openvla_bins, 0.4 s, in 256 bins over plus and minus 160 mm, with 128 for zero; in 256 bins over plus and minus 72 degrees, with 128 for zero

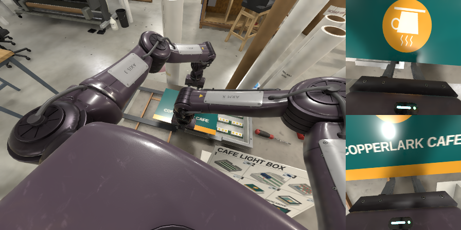R 54 73 643, 3 41 91, 96 25 -15, 45. L 130 -147 769, -2 57 82, -96 -26 15, 42. Base. Head 31 60. Camera 1567, 0 -49 -87

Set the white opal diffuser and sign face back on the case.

127 128 128 128 128 128 105 127 128 127 128 128 128 98 131 127 128 128 128
